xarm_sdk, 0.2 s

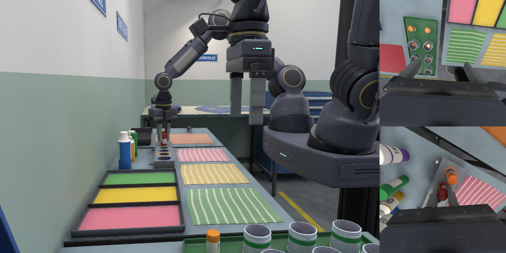R 524 -277 63, 0 0 -100, -87 -50 0, 22. L 386 339 233, 0 0 -100, 0 -100 0, 110. Base. Camera 539 829 291, -11 -98 -16, -99 11 0
right.set_servo_cartesian([523.9, -277.3, 63.1, -180.0, -0.1, -60.1])
right.set_gripper_position(170)
left.set_servo_cartesian([386.1, 339.2, 233.1, -180.0, 0.1, 0.0])
left.set_gripper_position(850)
base.move(0.0, 0.0, 0.0)

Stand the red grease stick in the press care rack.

right.set_servo_cartesian([523.9, -277.4, 58.2, -180.0, 0.0, -60.1])
right.set_gripper_position(255)
left.set_servo_cartesian([386.9, 338.9, 233.0, -180.0, 0.1, 0.0])
base.move(0.1, 0.1, 0.0)
